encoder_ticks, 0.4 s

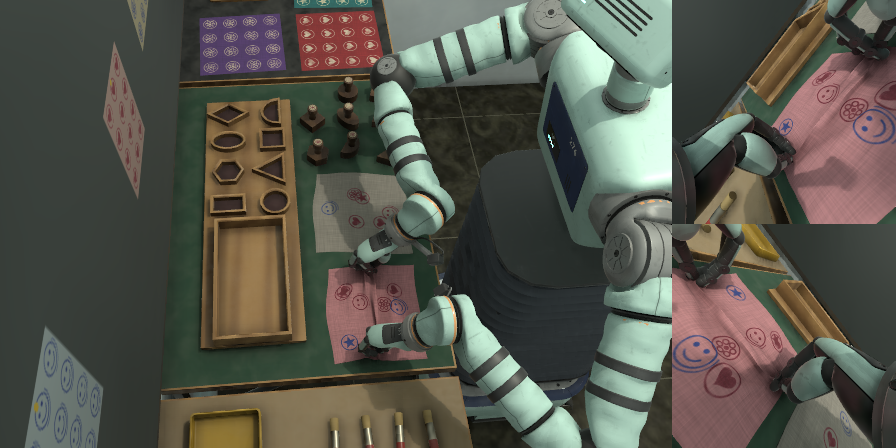R joints 76 20 -83 105 62 -107 131, 429 62 10, 1 0 -100, 99 12 1, 0, tips 11 43 99, 16 29 100, 4 48 103. L joints 22 57 -32 130 51 -87 77, 429 226 12, 0 0 -100, -99 12 0, 0, tips 11 -40 101, 18 -45 104, 4 -49 103. Torso joints 205. Base. Camera 580 624 1095, -7 -53 -85, -100 9 3
2913,2280,1103,3244,2752,833,3534,0,11,43,99,16,29,100,4,48,103,2302,2698,1680,3523,2626,1059,2927,0,11,-40,101,18,-45,104,4,-49,103,205,0,0,2048

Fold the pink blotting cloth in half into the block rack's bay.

2917,2284,1110,3254,2766,822,3539,0,16,57,90,14,19,92,4,42,100,2306,2703,1683,3532,2641,1045,2935,0,16,-63,88,16,-25,95,4,-44,101,205,0,0,2048
